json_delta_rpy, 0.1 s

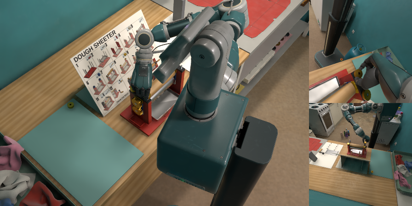R 319 -267 202, 0 0 -100, -32 95 0, 13, tips 15 27 124, 15 64 125, 6 45 63, -10 42 56, -22 42 51. Base. Camera -39 460 1220, 25 -55 -80, -91 -41 0

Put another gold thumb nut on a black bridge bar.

{"arm": {"position": {"x": -0.7, "y": 0.6, "z": -1.1}, "grip": 0.00}}
